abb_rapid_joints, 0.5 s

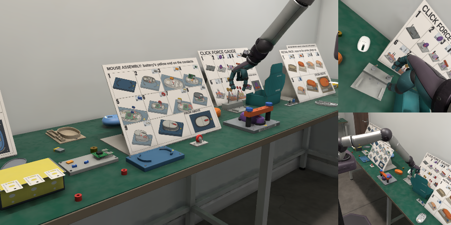R joints 30 76 18 66 12 7 -44, 700 -178 901, -1 1 -100, 100 2 -1, 44, tips 15 17 124, 24 76 126, 6 77 125, -10 41 66, -22 39 60. Torso joints 870. Base. Camera -227 1056 1187, 73 -63 -27, -65 -76 1
MoveAbsJ [30.5,76.0,17.7,65.7,12.4,7.2,-43.5], vmax, fine, tool0;
g_MoveTo 44.4;
Set_thumb [15.0,17.1,124.3];
Set_index [23.8,76.3,125.5];
Set_middle [6.3,76.7,125.3];
Set_ring [-10.3,40.5,65.9];
Set_little [-21.7,38.8,59.8];
Set_torso [870.3];
Set_base [0.0,0.0,0.0];

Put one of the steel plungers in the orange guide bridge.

MoveAbsJ [29.9,78.0,17.4,63.6,12.4,6.5,-43.2], vmax, fine, tool0;
g_MoveTo 44.9;
Set_thumb [14.4,16.6,124.7];
Set_middle [6.1,77.5,125.5];
Set_ring [-10.4,40.5,65.4];
Set_little [-21.5,38.8,59.8];
Set_base [0.0,0.2,0.0];
